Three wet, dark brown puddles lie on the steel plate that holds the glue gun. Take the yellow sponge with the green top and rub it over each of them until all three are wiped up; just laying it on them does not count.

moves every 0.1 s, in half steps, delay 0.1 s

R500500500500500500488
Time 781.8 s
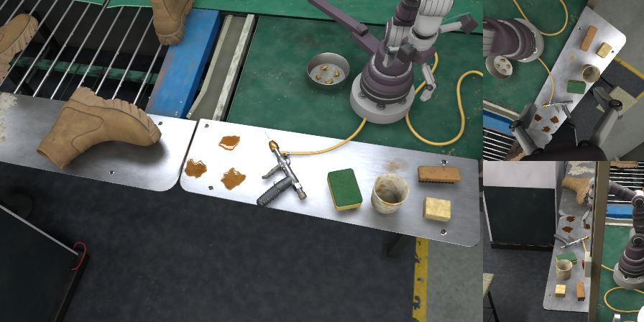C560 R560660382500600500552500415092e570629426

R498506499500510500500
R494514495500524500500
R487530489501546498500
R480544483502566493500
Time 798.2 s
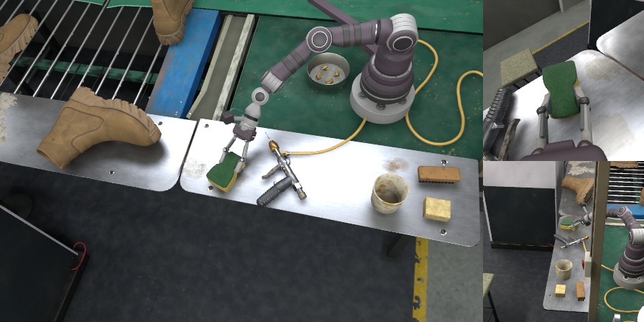C560 R466726378455561435418500557036e523677431

R589440477500470500500
R608458477498464501500e517434530
R622474475498460499500e518444526
R628482474498460499500
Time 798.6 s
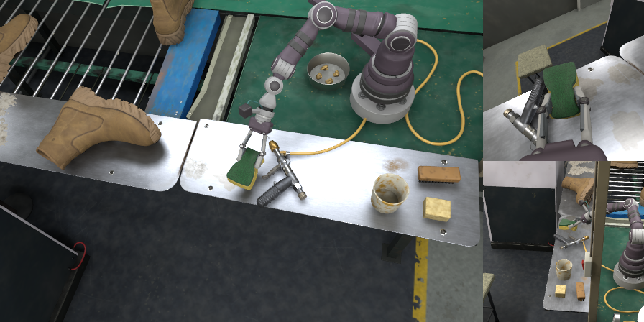C560 R481716374466561428409499542036e525664437

R629490471498460499500
R629496471498458501500
R630506473498458499500
R630512475498458499500
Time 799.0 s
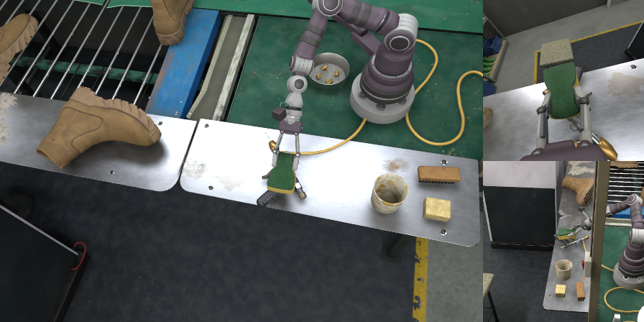C560 R503715369484560422402499519036e528658439

R630520473498458499500
R625526472498460499500
R609540475498466499500
R589552483499472498500
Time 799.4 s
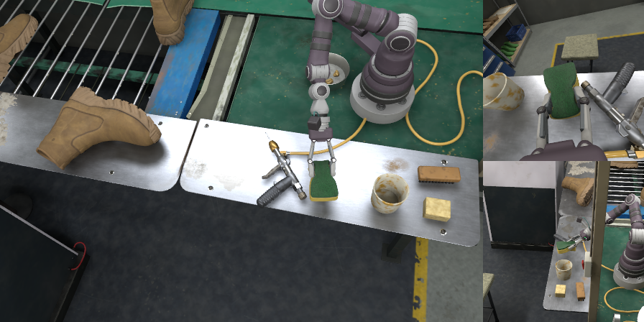C560 R527719363505559419400500494036e527659436

R559556489500480500500
R536550496500488500500
R518532497500494500500
hold
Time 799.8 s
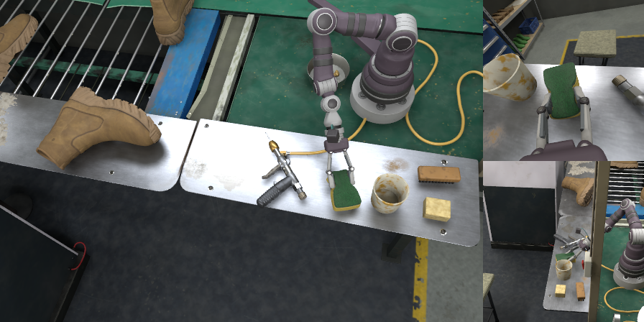C560 R535728362512558420401500485037e524667433

hold
hold
hold
R500502500500500500540
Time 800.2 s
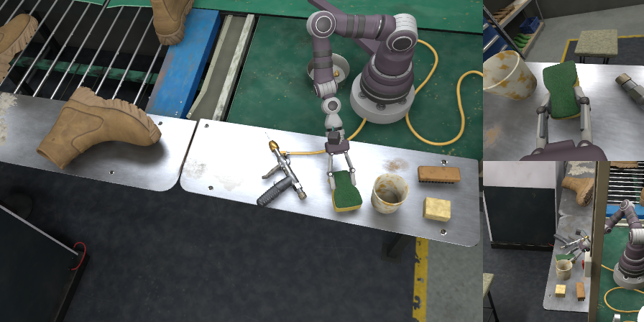C560 R536728362512559420401500485037e524667433

R500502500500500500540
R500500500500500500540
R500500500500500500534
hold
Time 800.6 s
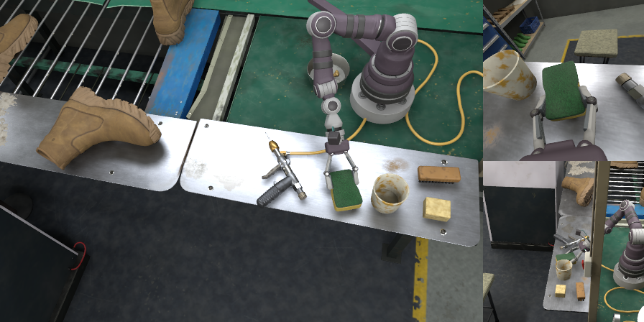C560 R536728362512559420401500485056e524667433

hold
hold
hold
hold
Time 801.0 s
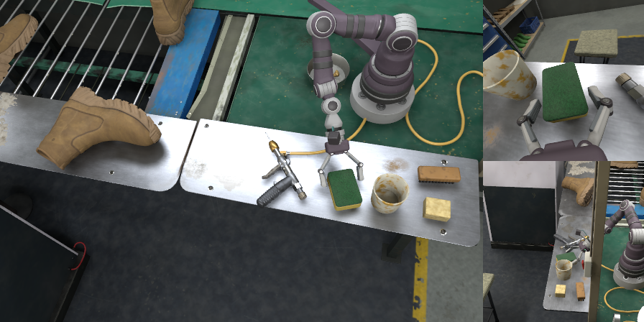C560 R536728362512559420401500485080e524667433

hold
R500492500504500499500
R501480502508500500500
R501456502515500502500
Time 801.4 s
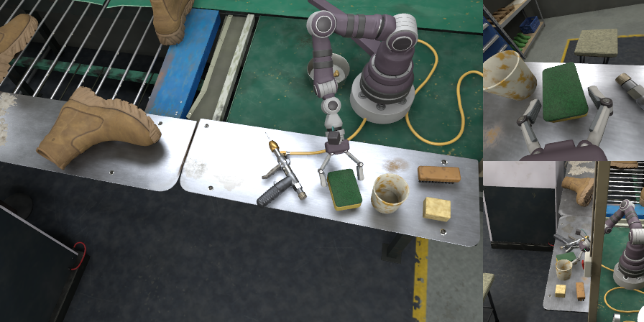C560 R536728362513559421401500485080e524667433

R500432500520500505500
R500410500524498505500
R498398501526500505500
R500404500524500504500
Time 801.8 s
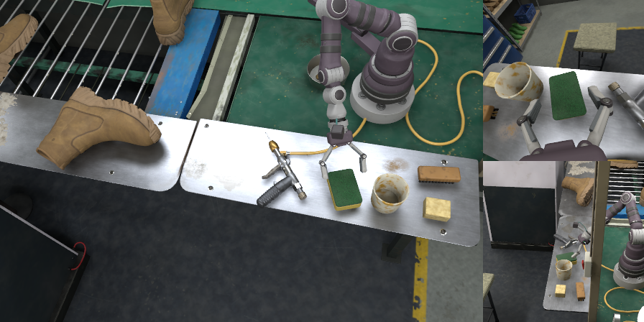C560 R536716362512569428401500484080e529653431

R500422500520500503500
R502448499
R500472500504500501500
hold
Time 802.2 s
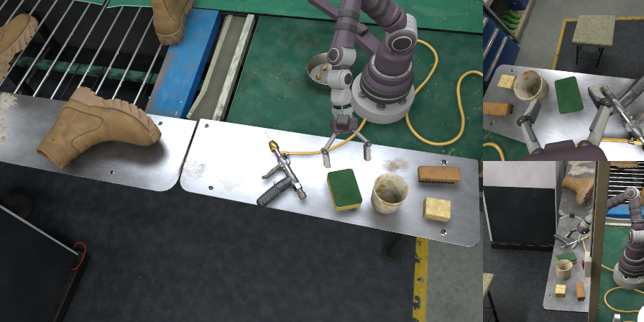C560 R536703362510576436401500484080e540640431

hold
R500500500500500500500
hold
hold
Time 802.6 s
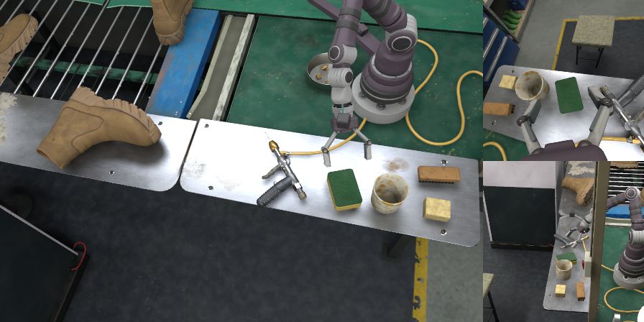C560 R536702362510576436401500484080e541639431

hold
hold
hold
hold
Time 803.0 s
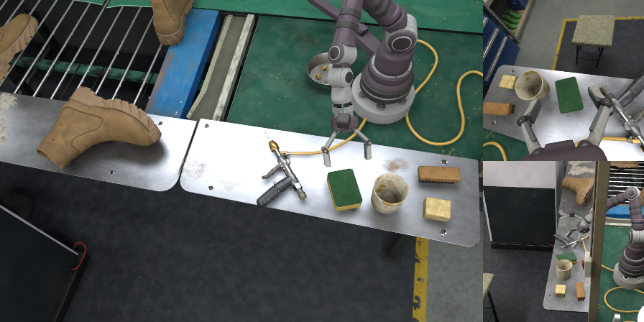C560 R536702362510576436401500484080e541639431

hold
hold
hold
hold
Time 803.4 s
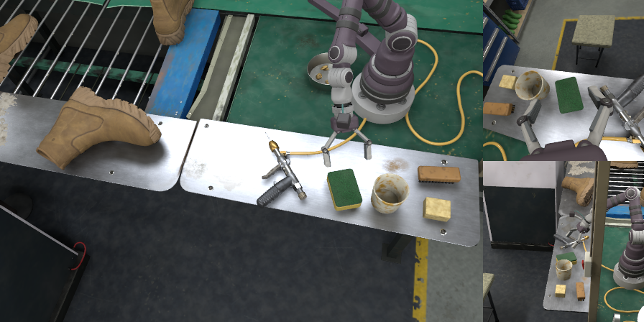C560 R536702362510576436401500484080e541639431

hold
hold
hold
hold
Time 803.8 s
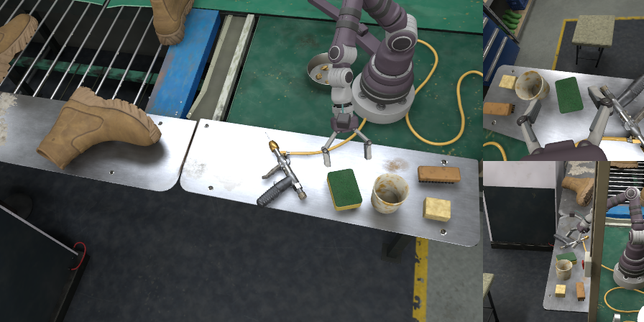C560 R536702362510576436401500484080e541639431

done
